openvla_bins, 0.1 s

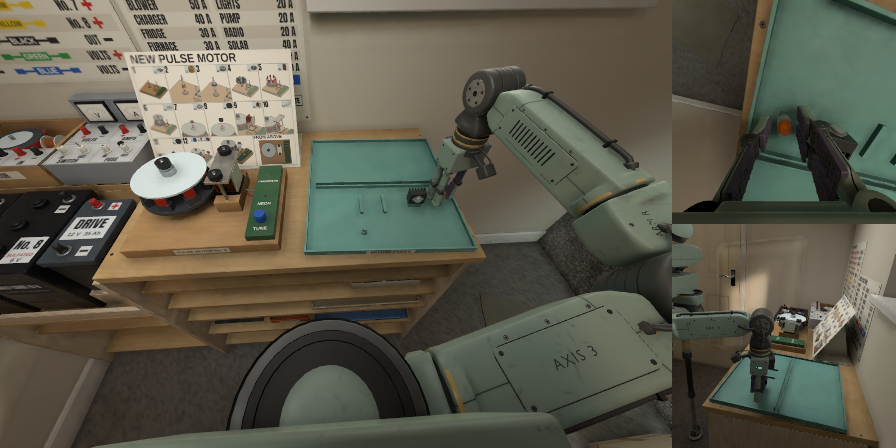R 268 -76 600, 0 62 78, -95 24 -19, 32. Base. Head -3 52. Camera 466, 0 -62 -78

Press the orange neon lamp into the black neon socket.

128 128 128 128 127 127 69 128 128 128 128 128
